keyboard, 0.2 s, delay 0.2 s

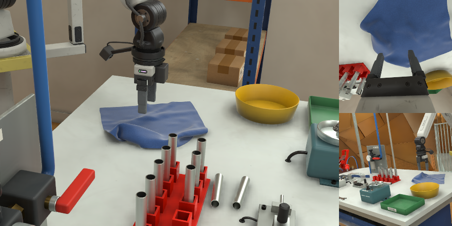R -31 401 886, 0 100 0, 25 0 97, 55. Camera 1374, 2 43 90, 100 -4 0

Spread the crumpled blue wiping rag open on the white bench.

> a15 f1 s25 k1 q17
